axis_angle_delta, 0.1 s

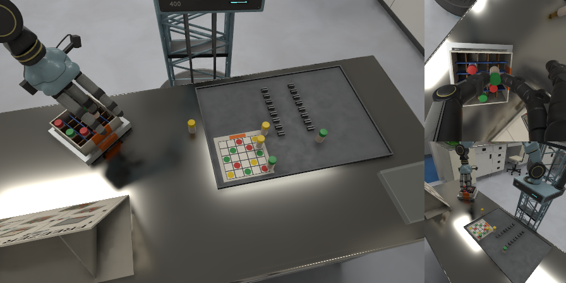R 552 -282 994, 0 25 -97, 64 75 19, 15, tips 0 -20 175, 30 96 176, 0 18 178, -30 95 176. Camera 1022 31 1583, -51 2 -86, 4 100 0

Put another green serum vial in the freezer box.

position: 0.1 0.3 -0.2; gripper: 0.0; thumb: 0.0 1.0 -0.4; index: 0.0 0.0 0.0; middle: 0.0 -1.5 -0.6; ring: 0.0 0.0 0.0
